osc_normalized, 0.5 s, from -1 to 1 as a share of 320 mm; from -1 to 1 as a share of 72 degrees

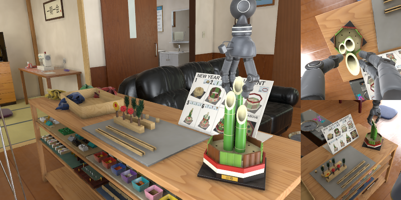R 756 -570 285, 2 1 -100, 39 92 2, 43, tips 0 -33 177, 15 32 178, -15 32 178. Camera -20 -967 476, 66 71 -25, 73 -69 -4

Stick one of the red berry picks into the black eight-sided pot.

[-0.007, 0.190, 0.251, -0.002, -0.012, 0.097, 0.44, 0.000, 0.000, 0.000, 0.000, 0.000, 0.000, 0.000, 0.000, 0.000]
